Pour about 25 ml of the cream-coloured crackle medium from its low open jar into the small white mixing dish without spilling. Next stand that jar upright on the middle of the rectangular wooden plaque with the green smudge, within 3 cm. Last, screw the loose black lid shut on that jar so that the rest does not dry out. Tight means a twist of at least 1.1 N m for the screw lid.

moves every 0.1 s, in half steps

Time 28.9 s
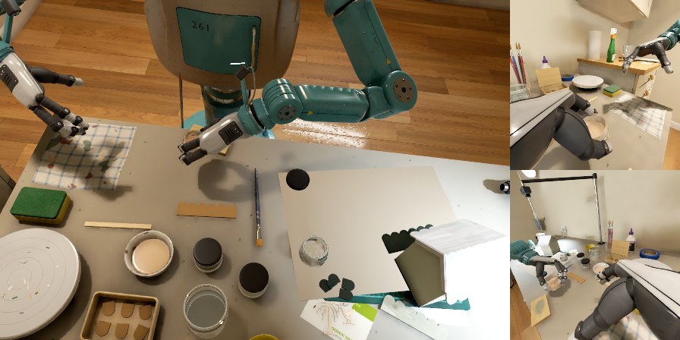C557 R423637374569568525529505404096t515488623i521606624m504606625e359628449 L477658367438571532551507586039t515483624i522433625m504425626e586642396

L477494412497480497500
L477496412495478496500
L479496413496478494500
L479496413498480495500
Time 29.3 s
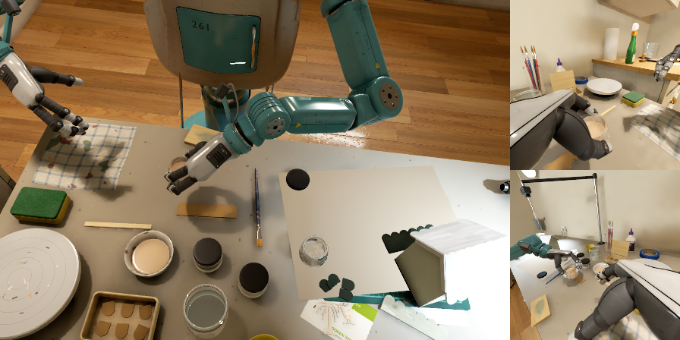C557 R423637374569568524529505404096t515488623i521606624m504606625e359628449 L472658349436574521538506592039t515483624i522433625m504425626e576642390

L479496413497480497500
L479502413495480496500
L479506413496480494500e446484475
L480512416497484497500e447482477
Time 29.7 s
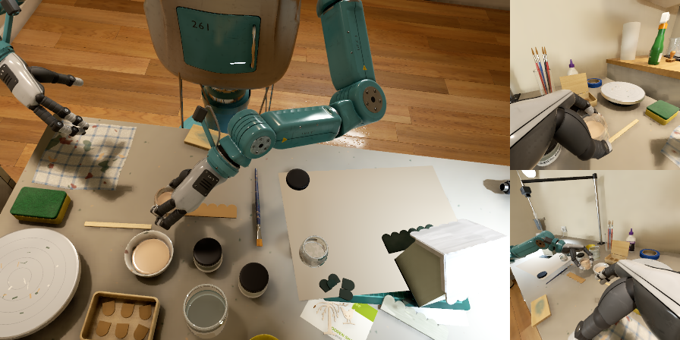C557 R423637374569568524529505404096t515488623i521606624m504606625e359628449 L467658330437577511525506597039t515483624i522433625m504425626e565639384

L481518423497486497500e447486482
L484524435497488497500e452490489
L487524448
L492522461498494499500
